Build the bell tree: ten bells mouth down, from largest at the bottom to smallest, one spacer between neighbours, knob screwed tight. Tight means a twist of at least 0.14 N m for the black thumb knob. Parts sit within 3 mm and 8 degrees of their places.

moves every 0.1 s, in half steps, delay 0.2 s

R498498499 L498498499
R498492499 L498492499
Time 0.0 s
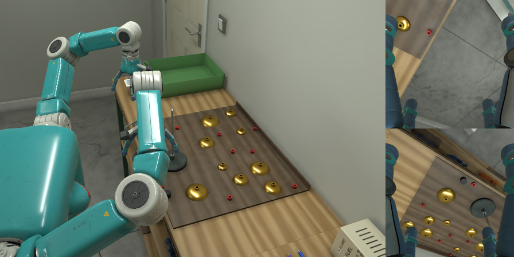C536 R475660437500600500486500599126t500427623i572500623m500572623r428500623e477639372 L448668537500600500513500401126t500573623i573500623m500427623r427500623e383641553

R498480499e498484499 L498480499e497478497
R496464499e498466499 L498464499e493458496
R496450499e496454501 L498450499e492442491
R498444499e493452502 L498444499e492434485
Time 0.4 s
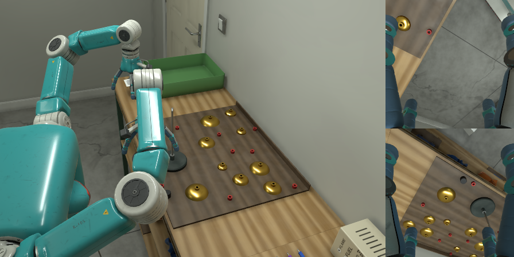C536 R475659437500600500487500599126t500427623i572500623m500572623r428500623e477638372 L448666537500600500513500401126t500573623i573500623m500427623r427500623e383640553

R500450500e495456503 L498450499e493440488
R500456500e498460501 L498456499e493450494
R498458499e498460499 L500456500e495452495
R498458501e498462499 L500458500e497454497
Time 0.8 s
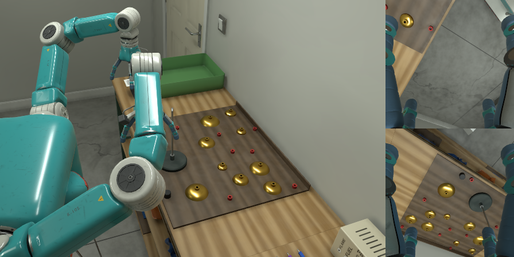C536 R475647437500600500486500599126t500427623i572500623m500572623r428500623e476627372 L448654537500600500514500401126t500573623i573500623m500427623r427500623e381626550

R498458499e500460500 L498458499e497454497
R498458499e500460500 L498458499e496454499
R500462500e501462498 L498462499e498458501
R500472500e503470497 L498472499e499470504
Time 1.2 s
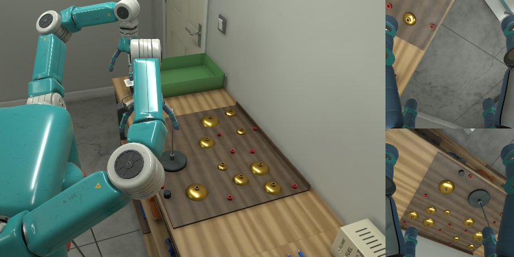C536 R474638437500600500486500599126t500427623i572500623m500572623r428500623e475619373 L448646537500600500514500401126t500573623i573500623m500427623r427500623e380616549

hold
L500496500
hold
hold
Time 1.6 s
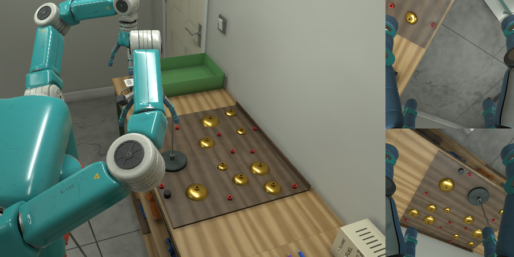C536 R475634437500600500486500599126t500427623i572500623m500572623r428500623e476613372 L448642537500600500513500401126t500573623i573500623m500427623r427500623e380609550

hold
hold
B500500496
R498496499 B500500491
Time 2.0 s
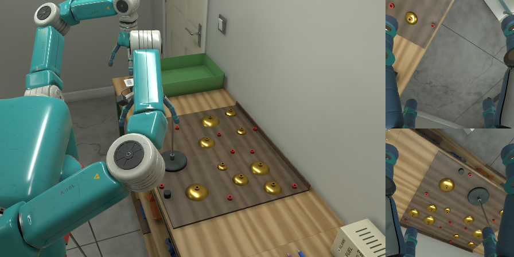C536 R475634437500600500486500599126t500427623i572500623m500572623r428500623e476613372 L448642537500600500513500401126t500573623i573500623m500427623r427500623e380609549

B500500483
B499500476
B499499470
B499498464
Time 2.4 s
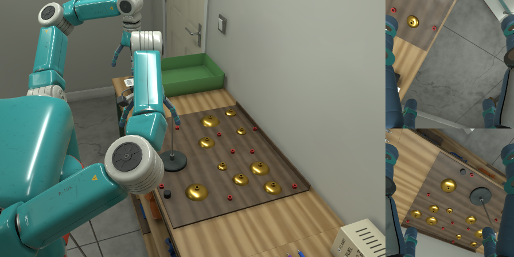C536 R475634435500600500489500599126t500427623i572500623m500572623r428500623e475613371 L452642536500600500511500401126t500573623i573500623m500427623r427500623e383609550

R501498498 L502498499 B499497458
B499496453
B500495448
B499494443
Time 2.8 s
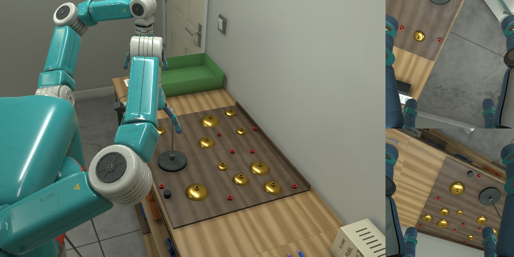C536 R477634426500600500500500600126t500427623i572500623m500572623r428500623e470613363 L465642529500600500500500400126t500573623i573500623m500427623r427500623e396609551

B499493439
R498496499 L498496499 B499491432
L501496498 B500489429
R501498498 B500487423
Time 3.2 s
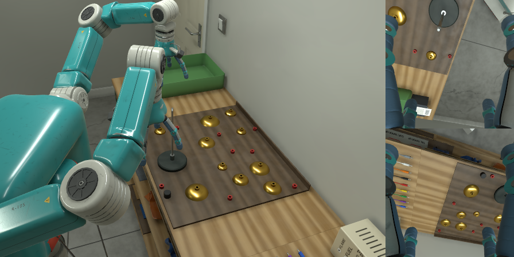C536 R477634413500600500517500599126t500427623i572500623m500572623r428500623e461613352 L483642517500600500483500401126t500573623i573500623m500427623r427500623e418609549

B501485421
L501498498 B501484420
B501482419
B500480420
